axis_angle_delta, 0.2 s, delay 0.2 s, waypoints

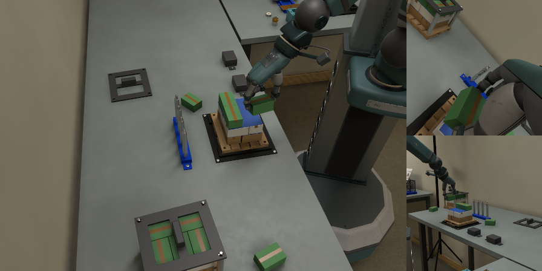R 353 -362 170, 2 1 -100, 58 -81 0, 35, tips 15 13 124, 15 82 125, 7 44 63. Base. Camera 1054 -329 769, -67 -18 -72, -25 97 -1

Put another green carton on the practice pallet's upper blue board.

position: -6.0 -1.6 -1.6; rotation: 0.10 -0.10 -0.99 10.1; gripper: 2.0; thumb: 0.1 1.2 -0.1; index: 0.0 -1.2 -0.1; middle: 0.0 0.0 0.0
base: 0.0 0.0 0.0
